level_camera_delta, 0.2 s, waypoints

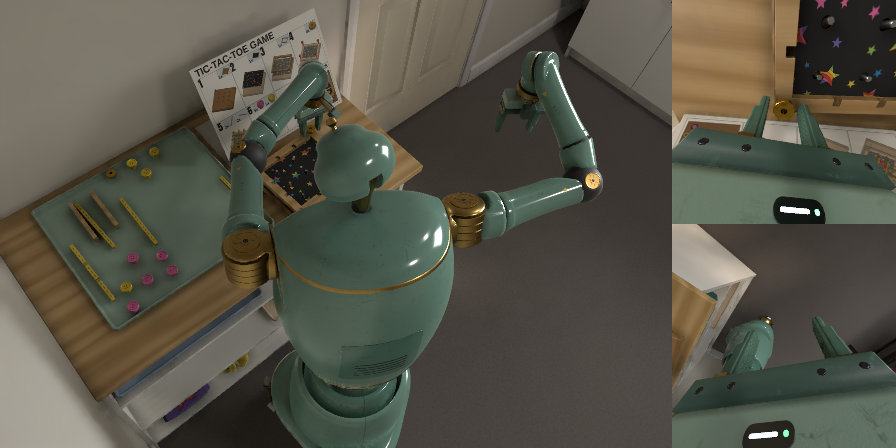R 538 1183 1056, 0 100 0, 100 0 6, 75. L -3 1329 1149, -1 100 1, -83 -1 -55, 39. Base. Camera 1386, 5 85 53, 100 -5 0

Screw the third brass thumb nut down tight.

R500500500 L500500500500468500500 B500500500
